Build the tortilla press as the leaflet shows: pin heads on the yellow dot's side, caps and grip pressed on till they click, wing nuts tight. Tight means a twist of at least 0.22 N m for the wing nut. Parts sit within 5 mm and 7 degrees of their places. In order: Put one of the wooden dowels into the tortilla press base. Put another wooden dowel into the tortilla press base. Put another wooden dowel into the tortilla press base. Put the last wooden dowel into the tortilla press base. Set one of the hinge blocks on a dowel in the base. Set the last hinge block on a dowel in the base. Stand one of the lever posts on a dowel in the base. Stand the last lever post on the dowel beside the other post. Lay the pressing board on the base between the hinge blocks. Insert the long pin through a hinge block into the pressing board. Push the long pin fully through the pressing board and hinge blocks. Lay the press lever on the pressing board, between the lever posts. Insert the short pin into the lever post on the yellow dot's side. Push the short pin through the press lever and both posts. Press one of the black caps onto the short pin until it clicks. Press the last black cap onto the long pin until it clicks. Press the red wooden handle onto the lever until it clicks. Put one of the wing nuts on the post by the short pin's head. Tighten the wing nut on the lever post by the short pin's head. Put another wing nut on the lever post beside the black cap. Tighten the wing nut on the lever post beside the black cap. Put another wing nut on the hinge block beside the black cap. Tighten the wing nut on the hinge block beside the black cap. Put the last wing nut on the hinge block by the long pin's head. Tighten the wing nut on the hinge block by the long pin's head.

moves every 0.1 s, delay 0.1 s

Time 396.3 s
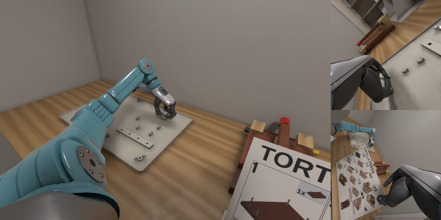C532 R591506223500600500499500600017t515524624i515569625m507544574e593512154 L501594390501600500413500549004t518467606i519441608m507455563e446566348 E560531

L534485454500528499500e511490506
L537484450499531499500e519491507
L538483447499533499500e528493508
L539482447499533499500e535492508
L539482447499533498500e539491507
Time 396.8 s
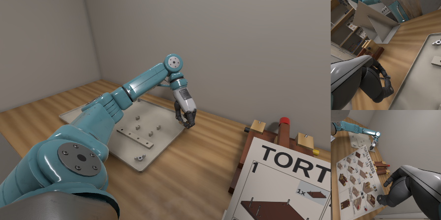C532 R591506223500600500499500600017t515524624i515569625m507544574e593512154 L519586365502600501450500586004t518467606i519441608m507455563e453562351 E560531

L539482448499532498500e543489505
L537483450499531499500e546487502
L535484452499528499500e546485499
L535485453499520499500e541483497
L536485452499513499500e539483495
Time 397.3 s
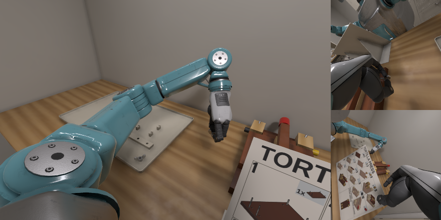C532 R591506223500600500499500600017t515524624i515569625m507544574e593512154 L539578339503600498502502600004t518467606i519441608m507455563e476556353 E560531

L537484450e539485492
L538485448e539489489
L539486447e542491485
L539488448
L536493453
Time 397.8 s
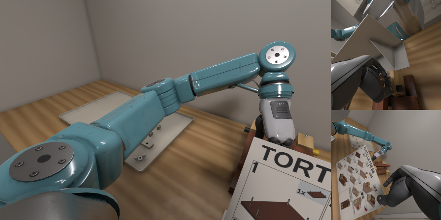C532 R591506223500600500499500600017t515524624i515569625m507544574e593512154 L559570312503600498509502600004t518467606i519441608m507455563e497548348 E560531

L530499459
L520509473500500499500
L510516487
L503513496
hold
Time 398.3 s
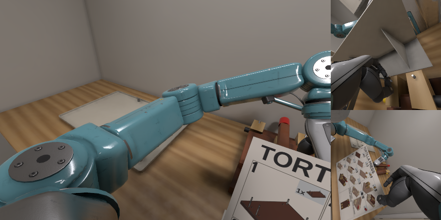C532 R590506223500600500499500600017t515524624i515569625m507544574e593512154 L570573298503600498509502600004t518467606i519441608m507455563e511549340 E560531

L500500500
hold
hold
L500500500499500499500
L501501500499500498500
L501502501
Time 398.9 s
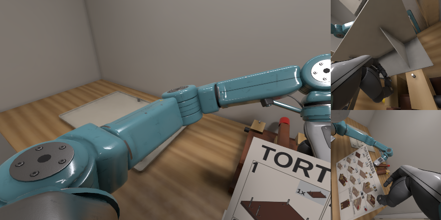C532 R590506223500600500499500600017t515524624i515569625m507544574e593512154 L570573297505600497509503600004t518467606i519441608m507455563e511550340 E560531

L500503501500500499500
L500504500
L500504500
L500505500
L500505500
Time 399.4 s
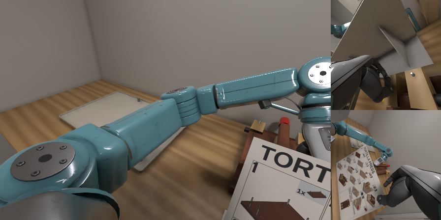C532 R591506223500600500499500600017t515524624i515569625m507544574e593512154 L570574297506600497510503600004t518467606i519441608m507455563e510551341 E560531

L500505500
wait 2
Lt500498499i500504498
Lt500499499i500501499
Lt500501500i500499500
Lt500502500
Lt500503500i500498500
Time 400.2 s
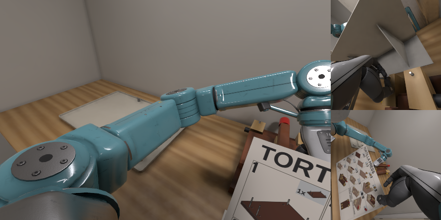C532 R590506223500600500499500600017t515524624i515569625m507544574e593512154 L570576297506600497509502600004t518467606i518440609m507455563e510552341 E560531

Lt500503500i500498500
Lt499505500i499493499m500500502
Lt499503500i499494499m500501506
Li499497499
Lm500500506
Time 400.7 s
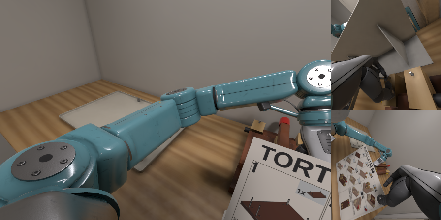C532 R590506223500600500499500600017t515524624i515569625m507544574e593512154 L570576297506600497509502600013t518473606i518434608m507456565e510552341 E560531

L500498500m500500506
L500488500e501490500
L499476502t500503500i500497500
L495471508500498500500t499509501i499491500m500500501
L490473514500494501500t498513503i498487503
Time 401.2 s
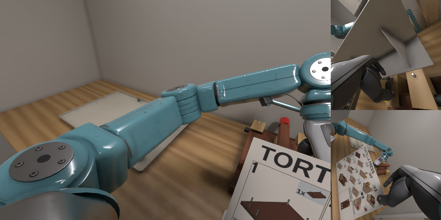C532 R591506223500600500499500600017t515524624i515569625m507544574e593512154 L570571298506600497509502600014t517474606i517433607m507456573e510548341 E560531

L490480516501485502500t497515511i498484512
L491488513501477502500t499514515i499484517
L491495513500469503500t502513513i500491512
L491500513500466503500t501507507i500494505e466497517
L493506510500469503500t501503502i500498501
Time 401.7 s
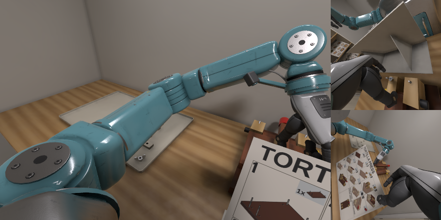C532 R591506223500600500499500600017t515524624i515569625m507544574e593512154 L565562305504600500478501597048t516495622i515409624m507456574e501545347 E560531

L496509505500476503500t500502501
L499507502499487502500
Lt498501500
L500501500500499500500
Lt499500500
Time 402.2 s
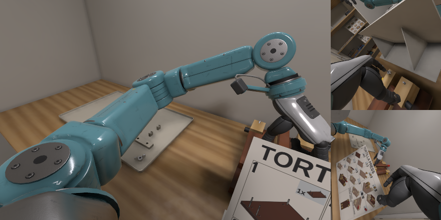C532 R590506223500600500499500600017t515524624i515569625m507544574e593512154 L563564308500600500445500584053t516500625i515407625m507456574e491545350 E560531

L500500500
L504502502
L510508504
L511512504
L506513502
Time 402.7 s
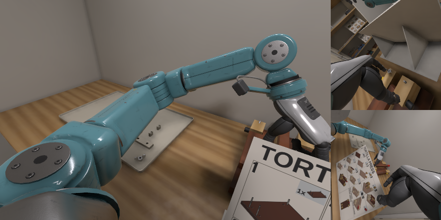C532 R590506223500600500499500600017t515524624i515569625m507544574e593512154 L565566308500600500445500584053t515500625i515407625m507456574e493545350 E560531

L502511496
L500508487
L496504482
L486502483
L479500492i501498500
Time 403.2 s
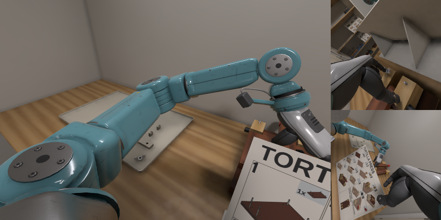C532 R590506223500600500499500600017t515524624i515569625m507544574e592512154 L566571305500600500445500583052t515500625i514409626m507456574e493547350 E560531

L477500504i502498500
L484500515
L494500522i502502501e486498504
L506500522i501504501
L516500517i500506501
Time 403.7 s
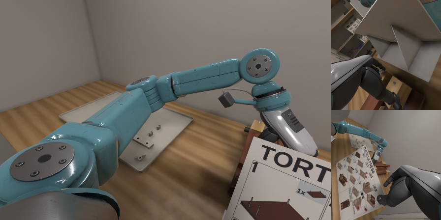C532 R590506223500600500499500600017t515524624i515569625m507544574e593512154 L558571308500600500445500583056t515500625i516402625m507456574e486548352 E560531

L522500506i499507501
L524500494i498505500
L517500483
L505500477i497498499
L493500478i497495499
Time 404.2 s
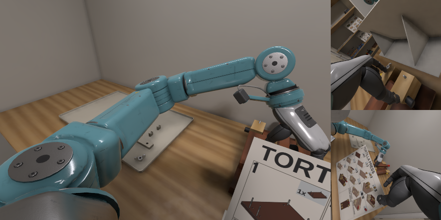C532 R591506223500600500499500600017t515524624i515569625m507544574e593512154 L567571309499600500445500584050t515500625i517413626m507456574e493547350 E560531

L482500483i498493499
L477500494i501494500
L477500507i502496500
L485500517i503499500
L496500523i502502501
